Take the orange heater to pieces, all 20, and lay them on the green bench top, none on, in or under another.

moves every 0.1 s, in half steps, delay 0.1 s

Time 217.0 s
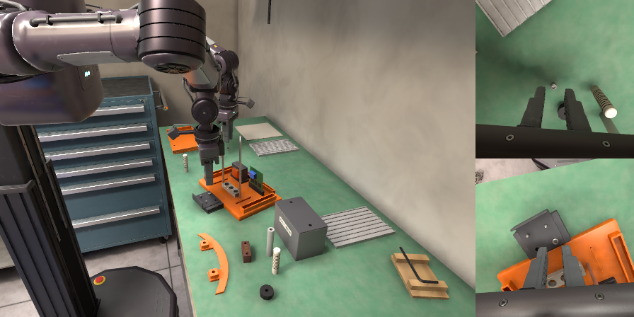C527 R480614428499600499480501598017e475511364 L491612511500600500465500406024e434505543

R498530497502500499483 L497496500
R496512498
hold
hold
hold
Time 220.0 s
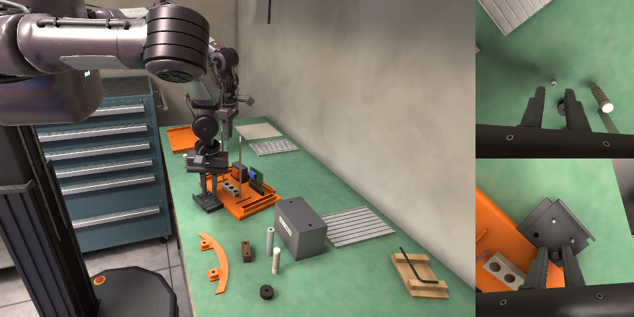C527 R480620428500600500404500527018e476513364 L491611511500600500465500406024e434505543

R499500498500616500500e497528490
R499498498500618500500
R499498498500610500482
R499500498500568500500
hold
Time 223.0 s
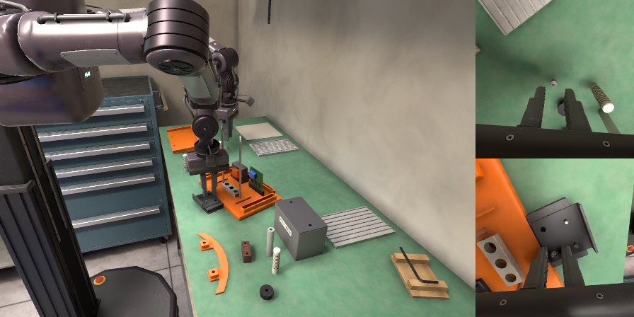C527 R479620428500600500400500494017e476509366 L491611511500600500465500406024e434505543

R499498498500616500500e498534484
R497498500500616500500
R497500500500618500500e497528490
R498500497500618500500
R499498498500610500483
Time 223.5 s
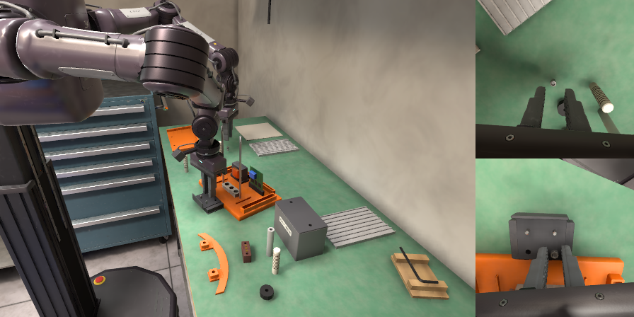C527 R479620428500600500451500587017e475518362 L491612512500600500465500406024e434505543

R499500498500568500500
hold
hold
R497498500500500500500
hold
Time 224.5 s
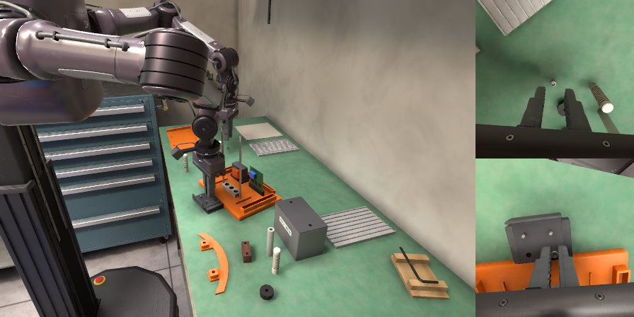C527 R480620428500600500428500570009e475516363 L491611511500600500465500406024e434505543

R498498497500382500500
R498498497500384500500e503470518
R499498498500384500500
R499498498500382500500e502466526
R499498498500382500500
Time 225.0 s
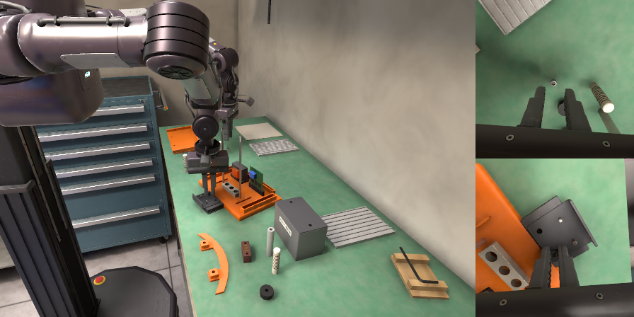C527 R479620428499600500406499465009e476507368 L491611512500600500465500406024e434505543

R499498498502392499510
R499498498502432499508
hold
hold
hold
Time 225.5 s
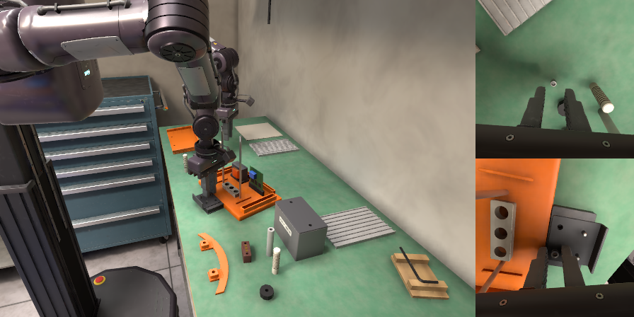C527 R480620428500600500436500423017e476503370 L491611511500600500465500406024e434505543

hold
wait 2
R498498497500550500500e500510500
R498498497500598500500
R497500500500616500500
R499500498500618500500e500536483
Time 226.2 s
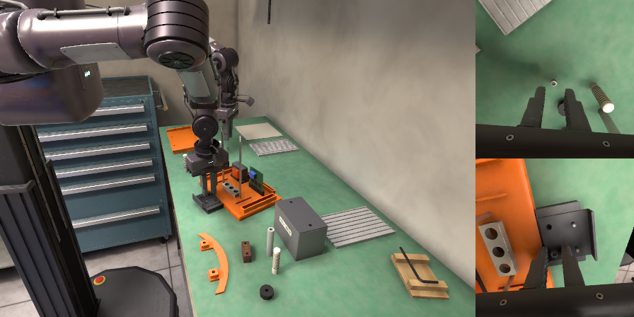C527 R479620428500600500404500472017e476508367 L491611512500600500465500406024e434505543

R499500498500618500500
R499498498500618500500
R497500500500616500500e498530487
R499498498500616500500
R499498498500618500500e497526492
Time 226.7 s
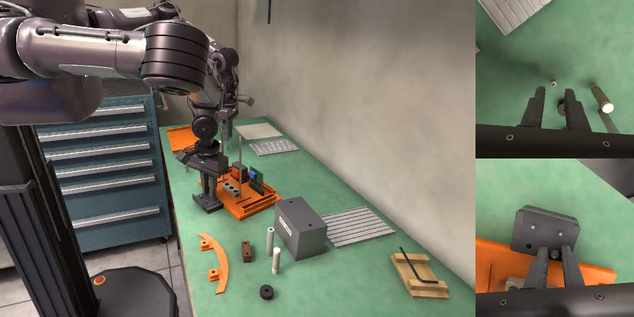C527 R479620428500600500433500574017e475516363 L491612512500600500465500406024e434505543

R499498498500610500483
R497500500500568500500
hold
hold
R499498498500500500500
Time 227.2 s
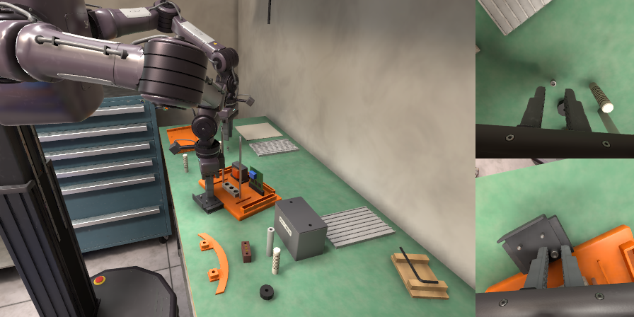C527 R480620428500600500479500598009e475520361 L491611511500600500465500406024e434505543

hold
R499498498500492500500
R499498498500450500500
R499498498500406500500e504476509
R499498498500386500500
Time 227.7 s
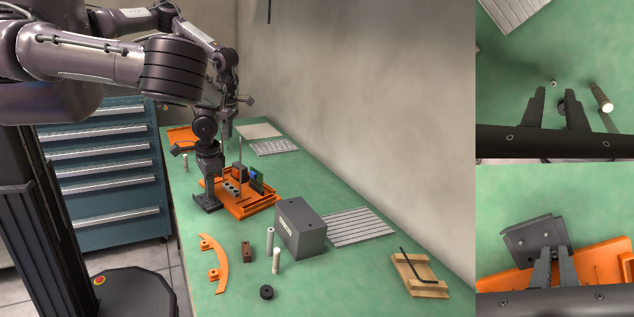C527 R480620428499600500445500584009e475517362 L491611511500600500465500406024e434505543

R499498498500384500500e504468515
R499498498500382500500
R499498498500382500500e503470518
R499498498502382499500
R499498498502382499500e501466522
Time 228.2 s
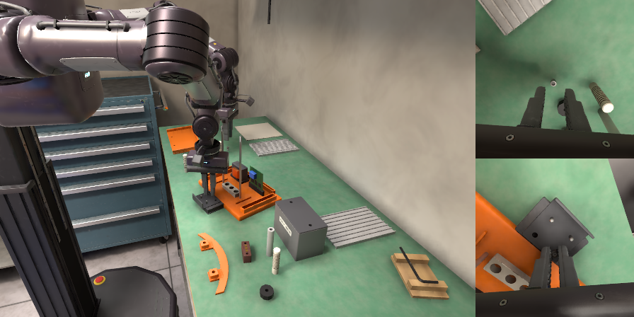C527 R480620428500600500401500487009e476509366 L491612512500600500465500406024e434506543

R499498498500384500500
R499498498500392500510
R499498498500432500508
hold
hold
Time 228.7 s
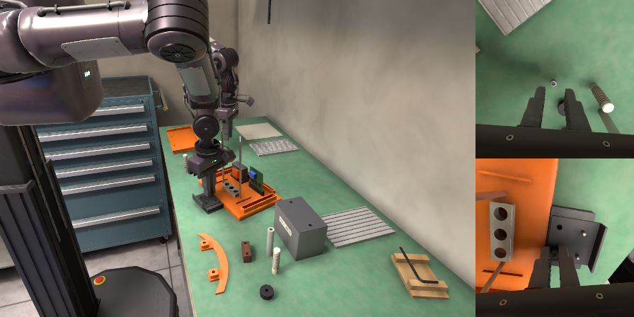C527 R480620428499600500436499423019e476503370 L491612512500600500465500406024e434505543

R496500498502508499500
R496500498502550499500e500510497
R499498498500594500500
R499498498500614500500
R498500497500618500500
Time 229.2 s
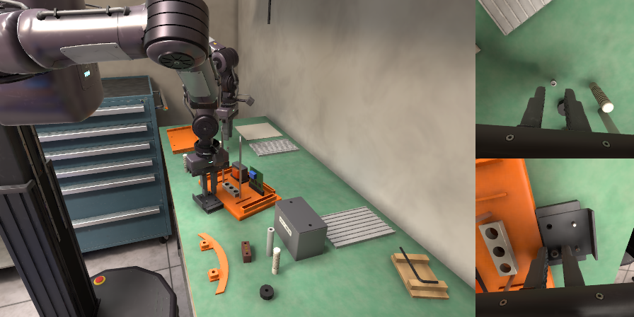C527 R479620428500600500404500472017e476508367 L491611512500600500465500406024e434505543

R499500498500618500500e500534487
R499498498500616500500
R497498500500616500500e498528487
R499500498500618500500
R499500498500618500500e497528492
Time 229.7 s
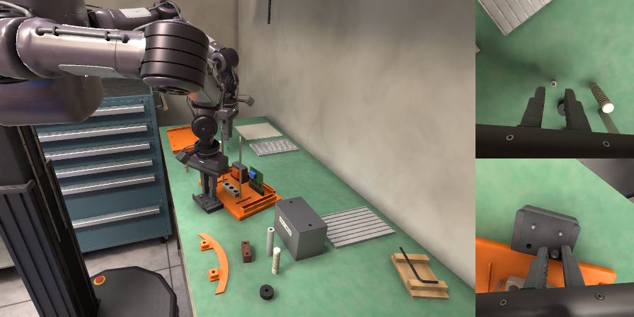C527 R479620428500600500433500574017e475517362 L491612512500600500465500406024e434505543

R499498498500610500483
R499498498500568500500
hold
R497500500500502500500
hold
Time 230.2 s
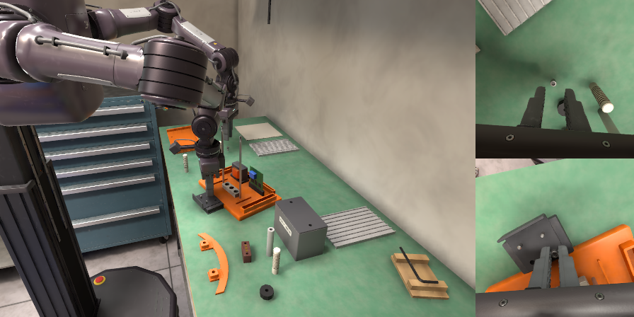C527 R480620428500600500479500598009e475520361 L491611511500600500465500406024e434505543

hold
R497500500500492500500
R497500500500450500500
R497500500500406500500e504476509
R497500500500386500500
R496500498500384500500e504470519
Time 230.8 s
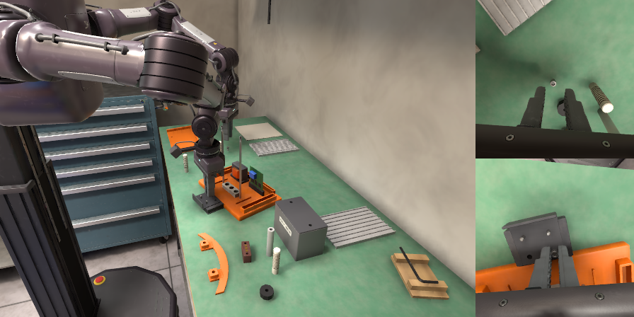C527 R480620428500600500436500577009e475516363 L491611511500600500465500406024e434505543

R498500497500382500500
R498500497500382500500
R499500498500384500500e503468520
R499500498500382500500
R499500498500382500500
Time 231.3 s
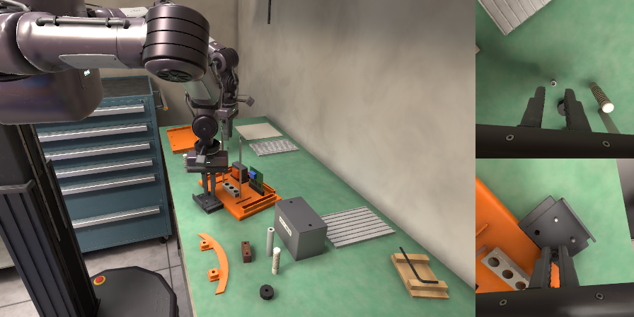C527 R480619428500600500403500476009e476507368 L491612511500600500465500406024e434505543

R499500498500392500510e499468523
R499500498500432500508
R499500498499476498500
hold
hold
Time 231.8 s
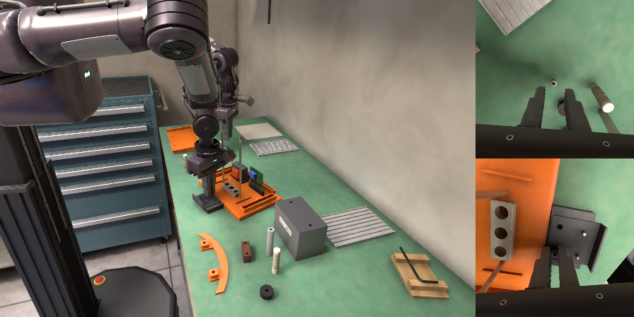C527 R479620428500600499437499423017e476502371 L491611512500600500465500406024e434505543

hold
R499498498500508500500
R499498498500550500500
R499498498502594499500
R498500497502614499500e500536480
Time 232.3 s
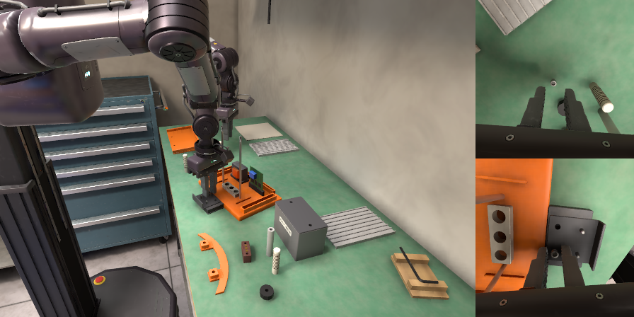C527 R480620428500600499419500442017e476506368 L491611512500600500465500406024e434505543

R498500497500618500500
R497498500500618500500e500534487
R499498498500618500500
R499500498500616500500e498528487
R499500498500616500500
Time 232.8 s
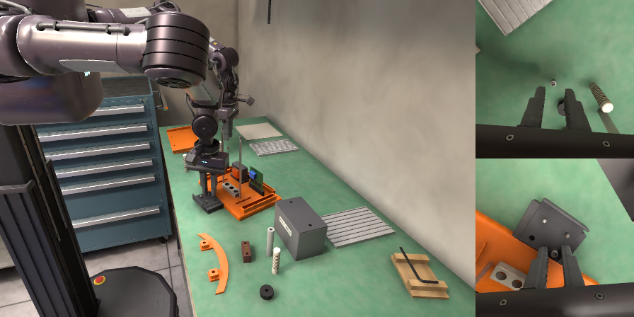C527 R480619428500600500412500548017e475515363 L491611512500600500465500406024e434505543

R497498500500618500500
R499498498500610500483e496526491
R499500498500568500500
hold
hold
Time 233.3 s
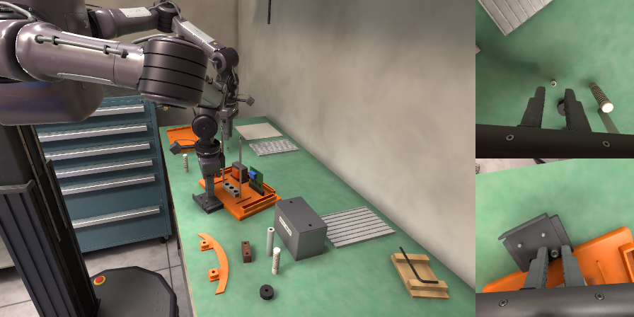C527 R480620428500600500479500598017e475520361 L491611511500600500465500406024e434505543

R497498500500500500500
hold
hold
hold
R497498500502492499500
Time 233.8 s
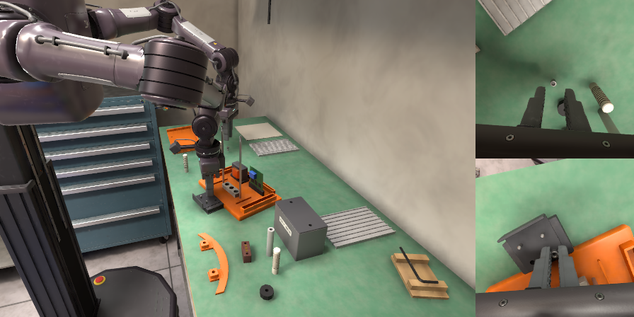C527 R480620428500600500479500598008e475520361 L491611511500600500465500406024e434505543

R497498500502450499500
R497498500500406500500e505474514
R497498500500386500500
R498498497500382500500
R498498497500382500500e505470516
